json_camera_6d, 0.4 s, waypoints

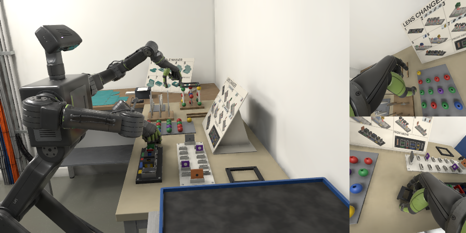R -105 115 1482, 18 77 61, 92 9 -38, 37, tips 15 11 124, 15 82 126, 6 44 67, -10 42 59, -22 40 54. L -9 -169 1654, 6 96 28, -94 14 -30, 37, tips 15 -11 124, 15 -82 125, 7 -44 74, -10 -40 66, -22 -39 59. Base. Camera 558, -6 -95 -29
{"right": {"position": [-0.105, 0.115, 1.482], "rotation": [0.350, -0.628, 0.695, 0.920, 0.090, -0.382], "gripper": 0.037, "thumb": [0.015, 0.011, 0.124], "index": [0.015, 0.082, 0.126], "middle": [0.006, 0.044, 0.067], "ring": [-0.010, 0.042, 0.059], "little": [-0.022, 0.040, 0.054]}, "left": {"position": [-0.009, -0.169, 1.654], "rotation": [0.325, 0.250, -0.912, -0.944, 0.144, -0.297], "gripper": 0.037, "thumb": [0.015, -0.011, 0.124], "index": [0.015, -0.082, 0.125], "middle": [0.007, -0.044, 0.074], "ring": [-0.010, -0.040, 0.066], "little": [-0.022, -0.039, 0.059]}, "base": [0.000, 0.000, 0.000]}

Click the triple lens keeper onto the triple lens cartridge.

{"right": {"position": [-0.107, 0.095, 1.476], "rotation": [0.314, -0.625, 0.714, 0.936, 0.076, -0.345], "gripper": 0.037, "thumb": [0.015, 0.011, 0.124], "index": [0.015, 0.083, 0.126], "middle": [0.006, 0.043, 0.073], "ring": [-0.010, 0.040, 0.064], "little": [-0.021, 0.040, 0.058]}, "left": {"position": [-0.010, -0.169, 1.654], "rotation": [0.325, 0.250, -0.912, -0.944, 0.144, -0.297], "gripper": 0.037, "thumb": [0.015, -0.011, 0.124], "index": [0.015, -0.082, 0.125], "middle": [0.007, -0.044, 0.074], "ring": [-0.010, -0.040, 0.066], "little": [-0.021, -0.039, 0.059]}, "base": [0.000, 0.000, 0.000]}
